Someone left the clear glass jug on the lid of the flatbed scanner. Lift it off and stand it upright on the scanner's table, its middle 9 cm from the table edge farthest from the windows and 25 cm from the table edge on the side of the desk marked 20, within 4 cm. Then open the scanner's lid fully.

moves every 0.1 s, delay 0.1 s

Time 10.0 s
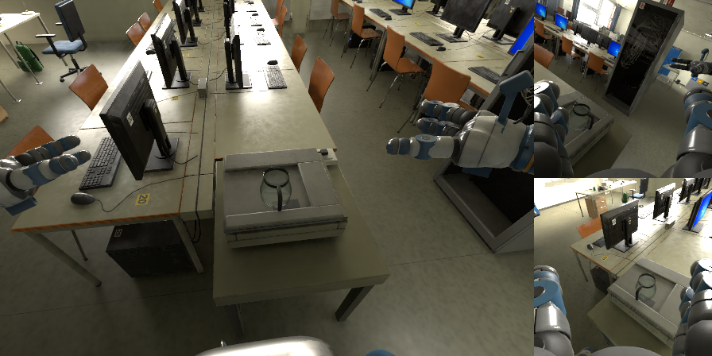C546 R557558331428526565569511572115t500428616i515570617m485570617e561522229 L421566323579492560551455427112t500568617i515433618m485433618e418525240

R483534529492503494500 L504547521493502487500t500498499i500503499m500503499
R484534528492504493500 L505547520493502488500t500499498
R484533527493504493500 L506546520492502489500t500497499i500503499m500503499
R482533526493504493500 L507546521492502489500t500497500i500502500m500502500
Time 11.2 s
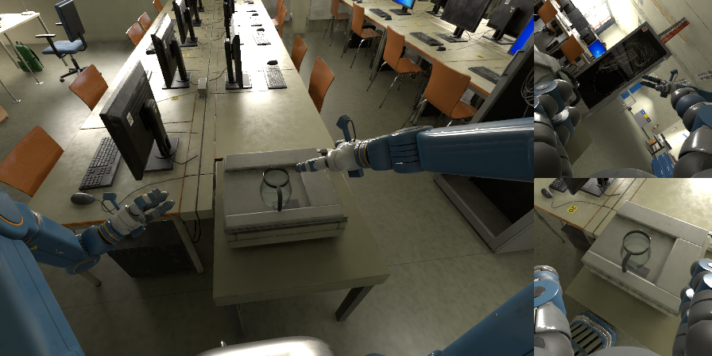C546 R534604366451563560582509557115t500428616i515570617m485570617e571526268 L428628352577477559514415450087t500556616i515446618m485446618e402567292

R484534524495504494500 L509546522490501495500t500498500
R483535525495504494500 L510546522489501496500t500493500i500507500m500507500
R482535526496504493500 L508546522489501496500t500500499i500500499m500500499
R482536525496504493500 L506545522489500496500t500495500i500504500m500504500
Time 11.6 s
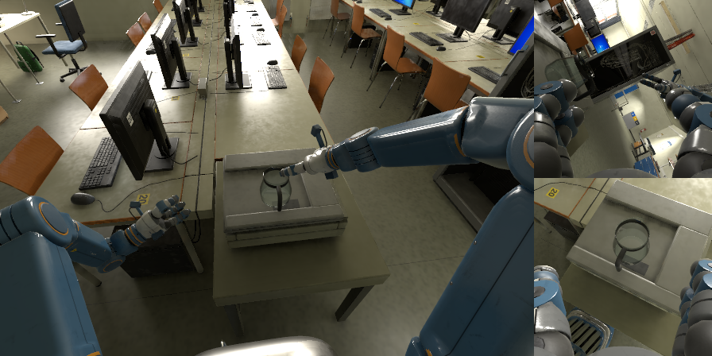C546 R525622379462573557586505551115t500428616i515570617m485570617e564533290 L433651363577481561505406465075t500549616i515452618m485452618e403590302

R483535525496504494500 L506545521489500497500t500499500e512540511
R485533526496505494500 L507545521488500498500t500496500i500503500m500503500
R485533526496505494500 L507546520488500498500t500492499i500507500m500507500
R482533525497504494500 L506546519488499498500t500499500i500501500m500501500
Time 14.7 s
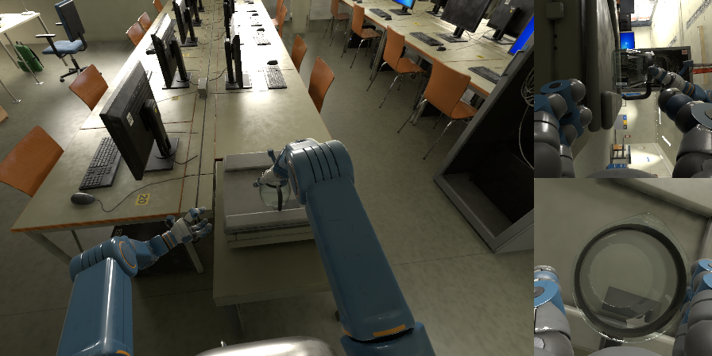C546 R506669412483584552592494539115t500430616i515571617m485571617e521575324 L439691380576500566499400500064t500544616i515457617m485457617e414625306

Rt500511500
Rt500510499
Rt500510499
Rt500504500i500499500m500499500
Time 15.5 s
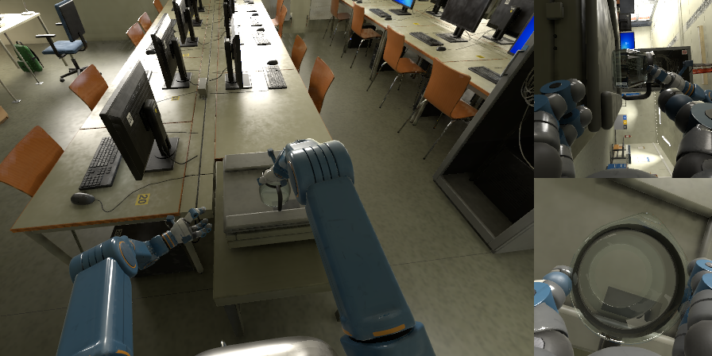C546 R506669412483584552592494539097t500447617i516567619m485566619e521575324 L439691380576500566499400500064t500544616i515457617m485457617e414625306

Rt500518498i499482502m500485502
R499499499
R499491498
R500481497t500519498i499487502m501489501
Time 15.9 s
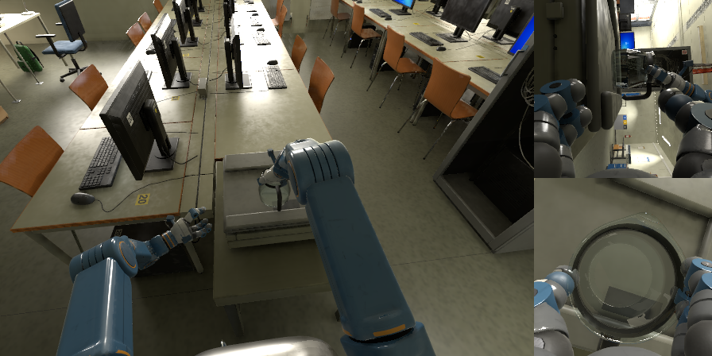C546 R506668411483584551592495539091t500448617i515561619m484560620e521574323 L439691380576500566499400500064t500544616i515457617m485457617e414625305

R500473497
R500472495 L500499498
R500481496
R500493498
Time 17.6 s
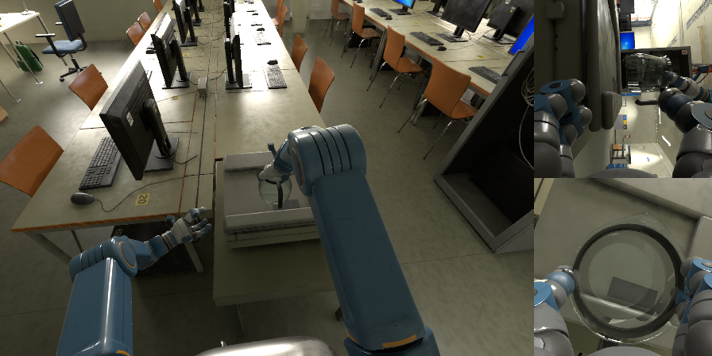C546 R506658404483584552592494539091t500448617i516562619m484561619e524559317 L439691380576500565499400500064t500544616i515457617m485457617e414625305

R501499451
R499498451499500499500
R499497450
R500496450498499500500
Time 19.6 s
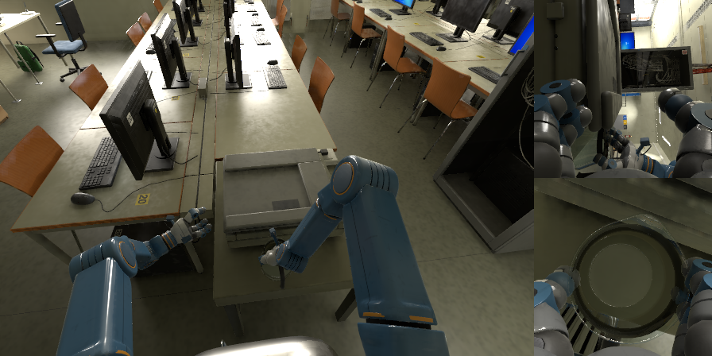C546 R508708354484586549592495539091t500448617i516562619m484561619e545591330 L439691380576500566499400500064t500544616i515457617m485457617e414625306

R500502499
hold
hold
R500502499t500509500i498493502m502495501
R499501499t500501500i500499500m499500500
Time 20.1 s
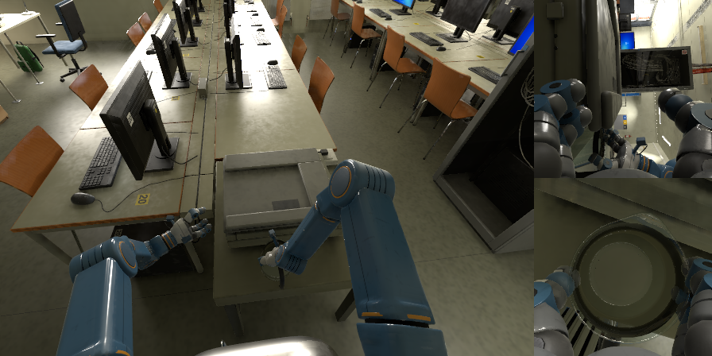C546 R507709355484585550592495539091t500448617i516563619m485561619e545591330 L439691380576500565499400500064t500544616i515457617m485457617e414625306

R498501498t500499500i500501500m500501500
R498501497t500498500m500501500
R499497495t500498500i499501501m500502501
R500491492t500497500
R503482489t500487500i498502501m500504500
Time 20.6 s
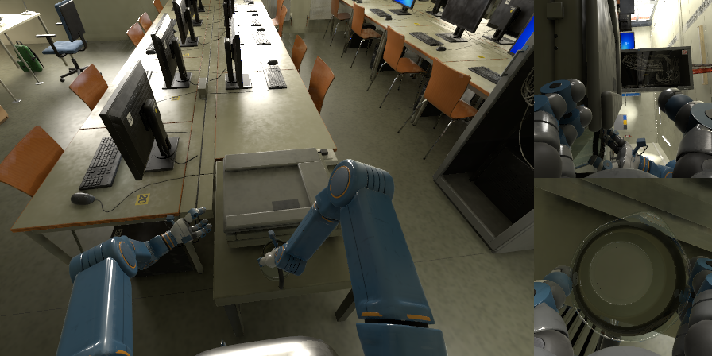C546 R507708353484586549592495539096t500446617i517566618m484564619e545590330 L439691380576500565499400500064t500544616i515457617m485457617e414625305

R506475486t500485500i499503500m500504499
R510469485t500487500i499503499m500504498 L503503501
R516466486i500502499 L506508504
R524468491t500495499m500502499 L509512506
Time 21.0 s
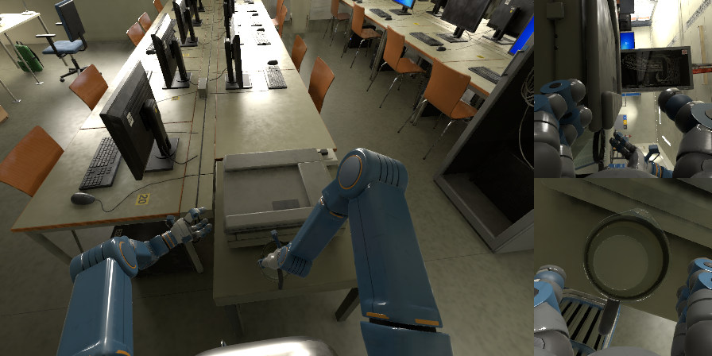C546 R511697347484586549592495539114t500432617i515569619m484568619e550577327 L440692381576500565499400500064t500544616i515457617m485457617e415628305

R532471496 L511513508
R537474501i500501499m500502499 L512512507
R537476504 L513509506
R533478504 L512505503
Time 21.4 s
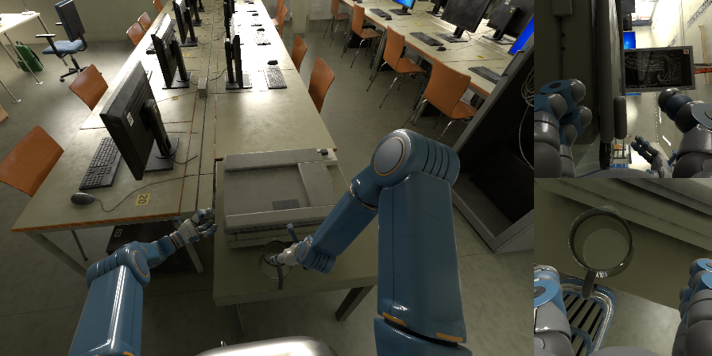C546 R525684346484586549592495539115t500428616i515570618m484570618e562564319 L445697384576500565499400500064t500544616i515457617m485457617e420636304

R528480504 L510502501
R522485503 L507500501
R517490502 L505500501
R510495501 L503500500
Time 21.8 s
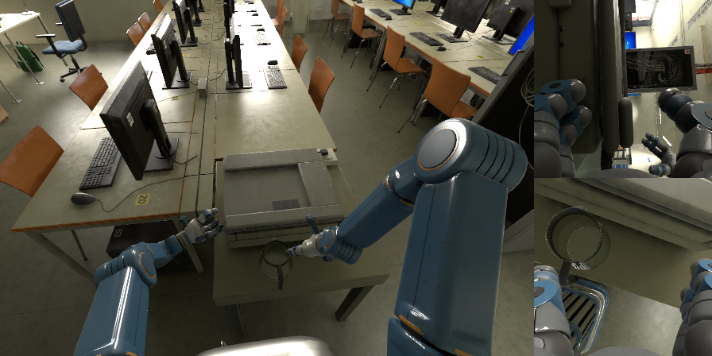C546 R536677348484586549592495539115t500428616i515570617m484571617e570557312 L449698385576500565499400500064t500544616i515457617m485457617e421636305

hold
hold
hold
hold
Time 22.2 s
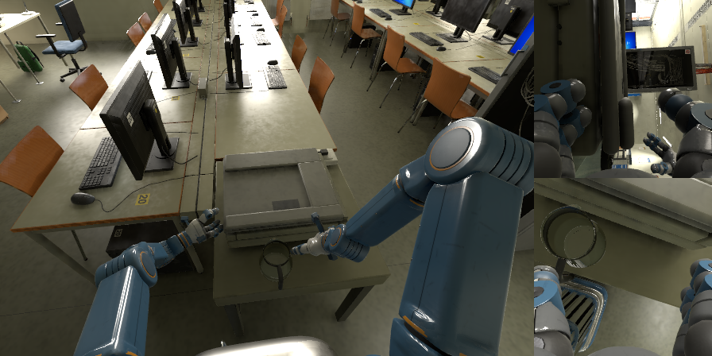C546 R538676348484586549592495539115t500428616i515570617m484571617e571557311 L449698385576500565499400500064t500544616i515457617m485457617e421636305

hold
R500500500
hold
R500500500
R500500500
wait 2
L502500500
L503499500
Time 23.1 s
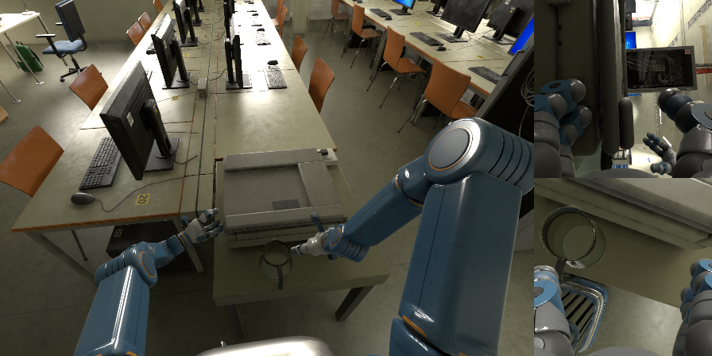C546 R538676348484586549592495539115t500428616i515570617m484571617e571557311 L450698385576500565499400500064t500544616i515457617m485457617e422636305

L504499499
L504499500
L504499500
L500499500
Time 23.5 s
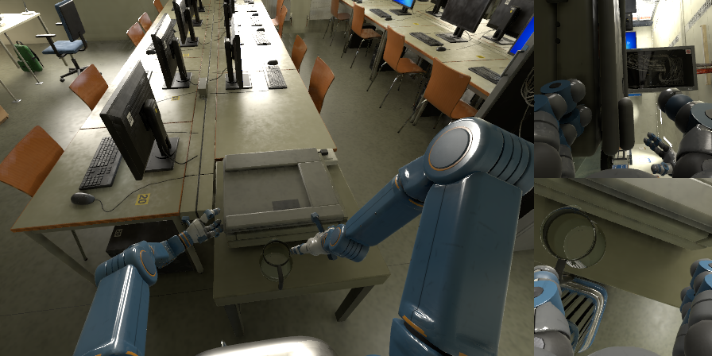C546 R538676348484586549592495539115t500428616i515570617m484571617e571557311 L451698385576500566500400500064t500544616i515457617m486457617e422635306

hold
Lm498501500
L500500499
hold
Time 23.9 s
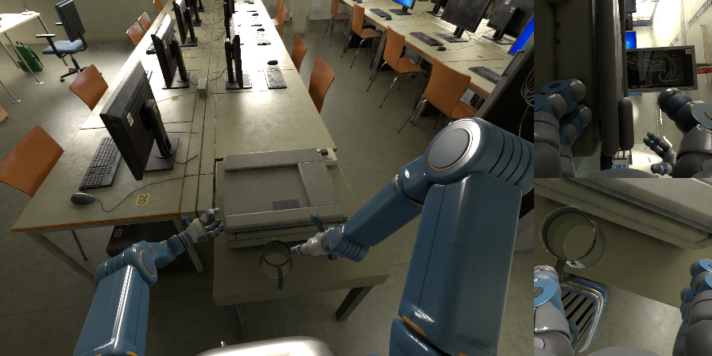C546 R538676348484586549592495539115t500428616i515570617m484571617e571557311 L450698385576500565500400500064t500544616i515457617m485458617e422635305

hold
L503497501m499500500
L505494501
L505489501501500500500
L504486500
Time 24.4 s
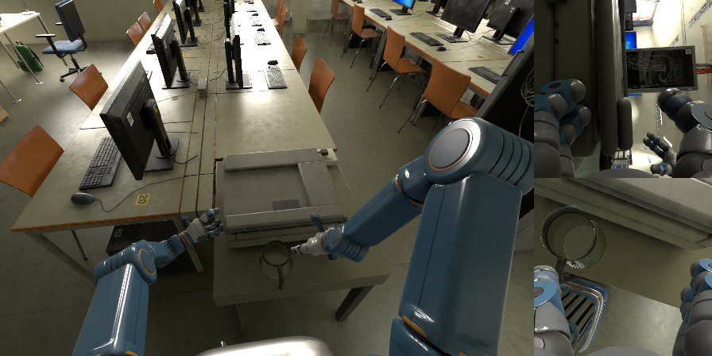C546 R538676348484586549592495539115t500428616i515570617m484571617e571557311 L451697385575500566500400500065t500544616i515457617m487456617e421632307

L503482500m496503501
L502479500
L502473500m496508500
L504469501m496511500
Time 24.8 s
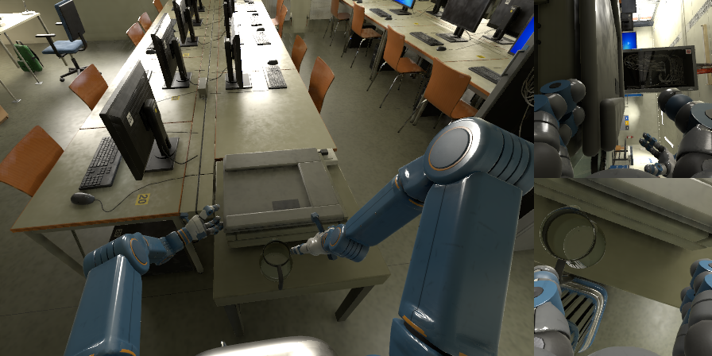C546 R538676348484586549592495539115t500428616i515570617m484571617e571557311 L451691384575501566501400500068t500544616i515457617m487450618e419625308

L506464502m495515499
L509460503m495517499
L512456503m495519498e500459504
Re500500500 L516454502m495520498e504458504
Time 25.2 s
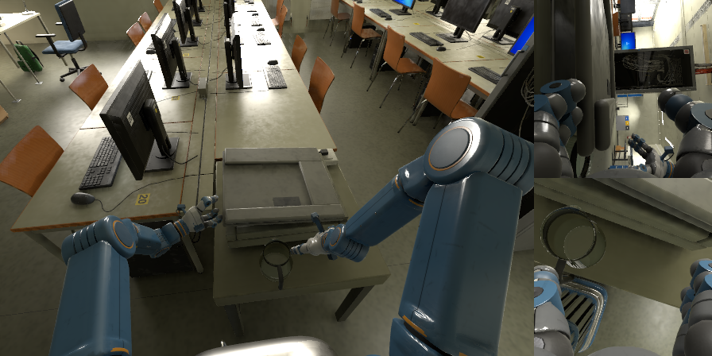C546 R538676348484586549592495539115t500428616i515570617m484571617e571557311 L451678385575502566502400501069t500544616i515457617m486448618e416610310

L519452502m494521498
L522451501m494519498
L525449501m493516498
L526450501
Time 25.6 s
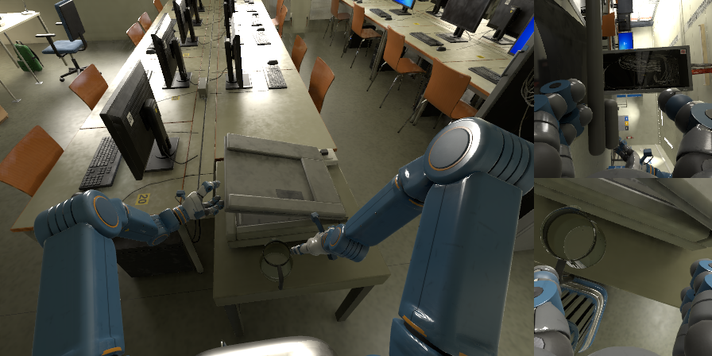C546 R538676348484586549592495539115t500428616i515570617m484571617e571557311 L456659385575502566502400500063t500544616i515457617m487460617e417591310

L529451502m492509498
L531452502m492506499e514464495
L533453503m492504499e516465494
L534455504m494503500e516468493
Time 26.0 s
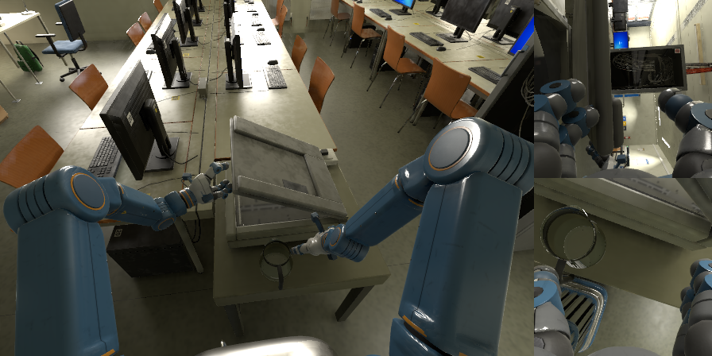C546 R538676348484586549592495539115t500428616i515570617m484571617e571557311 L467639386575501566501400500060t500544616i515457617m485465616e420574308

L538456504500500500500m495502500
L542457505499500500500m496501500
L544460505498500501500m497500500
L545462505497499503500m497500500
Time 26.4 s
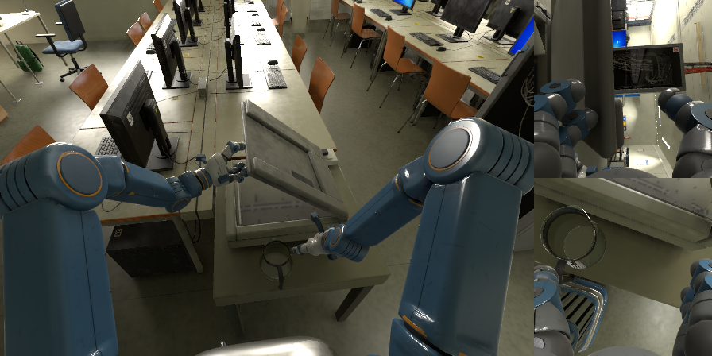C546 R538676348484586549592495539115t500428616i515570617m484571617e571557311 L483619389575503566503400501062t500544616i515457617m482462617e430557304

L545462506496498504500m498500500
L546462506495498504500
L548463507494499505500m498502500
L549464507494498505500m499503500
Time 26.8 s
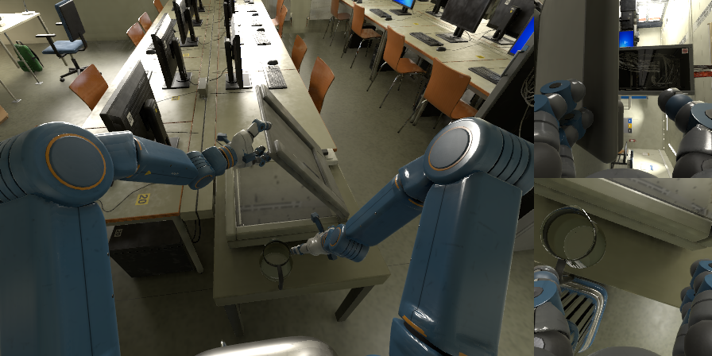C546 R538676348484586549592495539115t500428616i515570617m484571617e571557311 L501604391573513567510401509064t500544616i515457617m483458617e440547299

L551467507494498505500
L553471506494498505500m500504500
L554474506495498505500m499504499
L552476505496499504500m499504499
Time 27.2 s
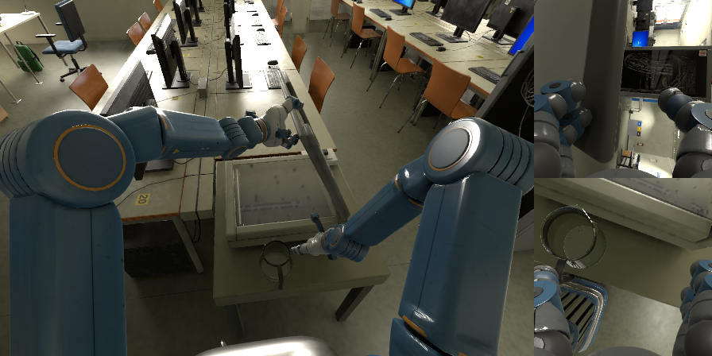C546 R538676348484586549592495539115t500428616i515570617m484571617e571557311 L522592394570526567519404518064t500544616i515457617m485457618e451544298

L542481505497499502500m498505499e516509508
L531486505498498501500e519506505
L526488504498499501500e532499497
L527488504m496506500e541497492
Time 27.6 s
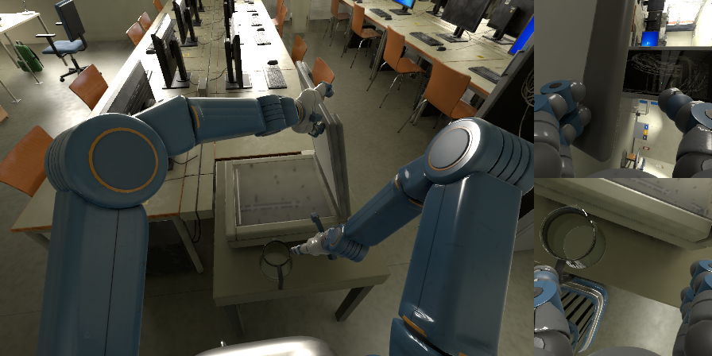C546 R538676348484586549592495539115t500428616i515570617m484571617e571557311 L538586396567533567524405523065t500544616i515457617m486456617e461546299

L528489504
L523492504500499500500
L516494503m496507499
L511495502
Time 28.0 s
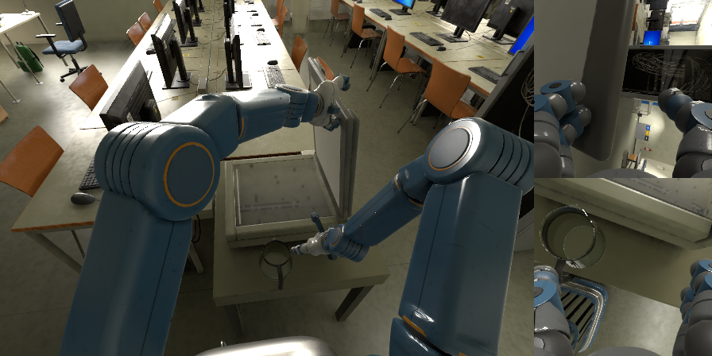C546 R538676348484586549592495539115t500428616i515570617m484571617e570557311 L547582398566535567525406524065t500544616i515457617m484456618e474546296

L509496501
Lm498507499
hold
hold
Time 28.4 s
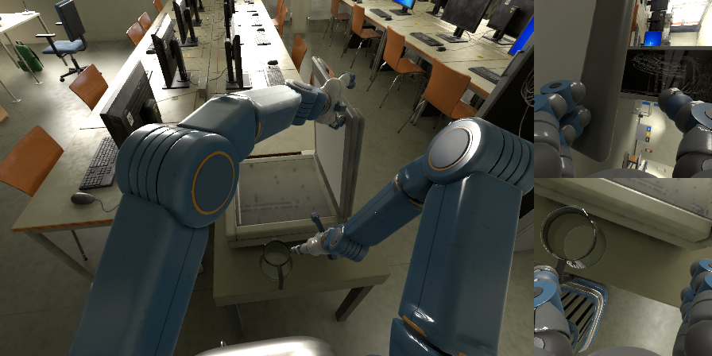C546 R538676348484586549592495539115t500428616i515570617m484571617e571557311 L549582398566535567525406524065t500544616i515457617m485456617e476547296

L494499497m497509499
L482499493
L466501488500498500500m499504500
L457504483499497503500m502497501
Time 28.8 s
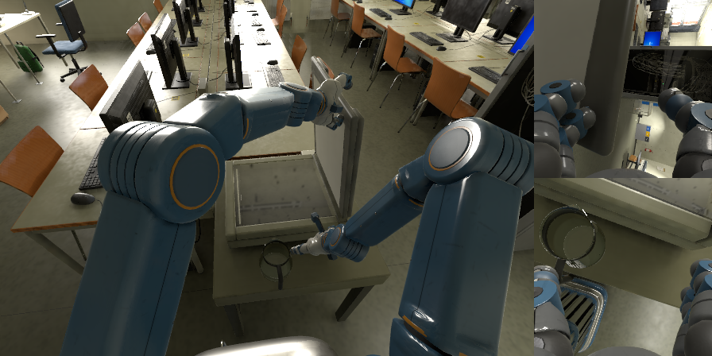C546 R537676348484586549592495539115t500428616i515570617m484571617e570557311 L543582396566534567525406524061t500544616i515457617m482463617e464543296

L455507477499495506500m502495501e447488492
L459507473499494509500e449490488
L463504475499494509500m501497500e466486482
L468505477498494508500m501498500
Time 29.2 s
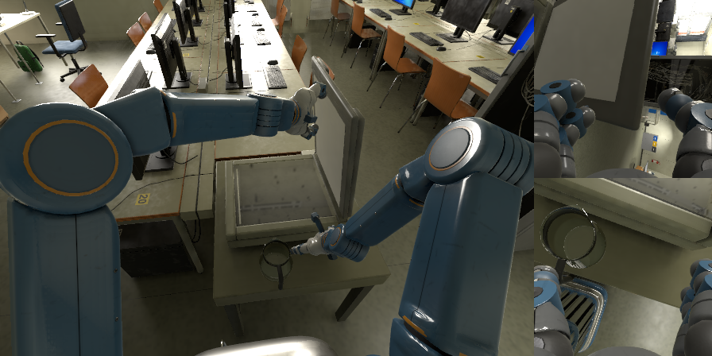C546 R538676348484586549592495539115t500428616i515570617m484571617e571557311 L527584388558540571531409526063t500544616i515457617m484460617e447539293

L475504481499495507500
L483503486499497505500
L491502493
L497502497
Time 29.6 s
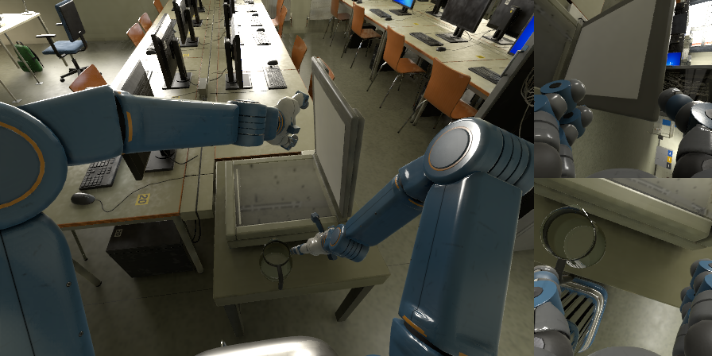C546 R538676348484586549592495539115t500428616i515570617m484571617e570557312 L515585379548547574538413530064t500544616i515457617m485458617e440534284

hold
hold
hold
hold
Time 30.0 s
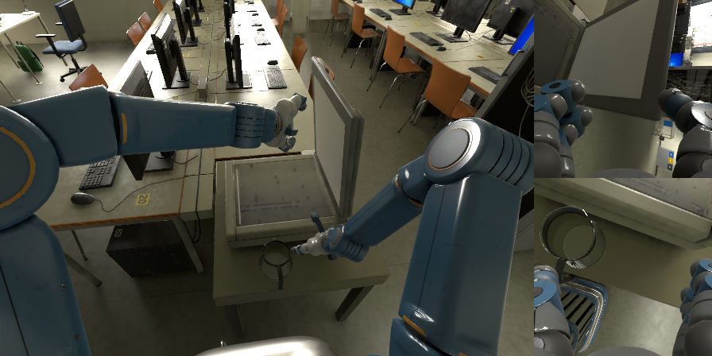C546 R538676348484586549592495539115t500428616i515570617m484571617e570557311 L515586379548547574538413531064t500544616i515457617m485458617e440534284

hold
hold
hold
hold
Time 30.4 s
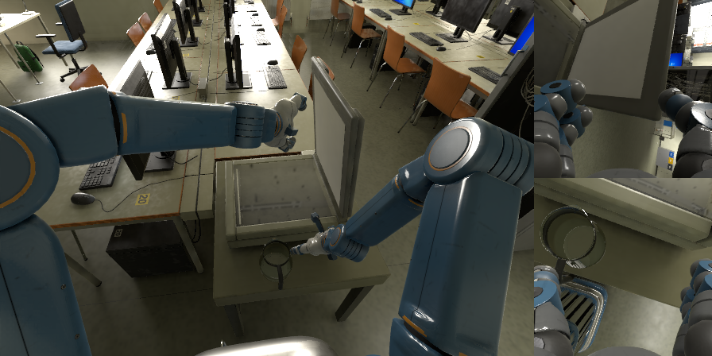C546 R538676348484586549592495539115t500428616i515570617m484571617e570557311 L515586379548547574538413531064t500544616i515457617m485458617e440534284

hold
hold
hold
hold
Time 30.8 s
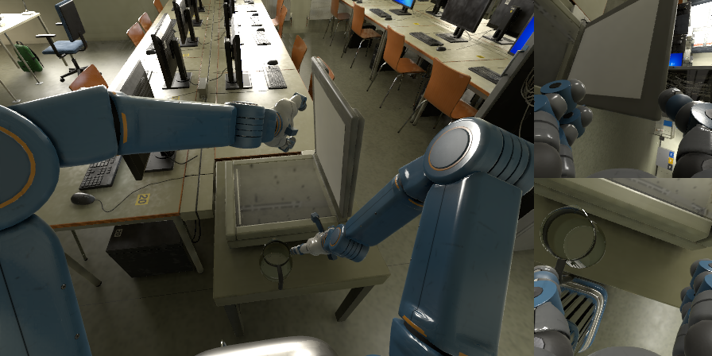C546 R538676348484586549592495539115t500428616i515570617m484571617e570557311 L515586379548547574538413531064t500544616i515457617m485458617e440534284

done
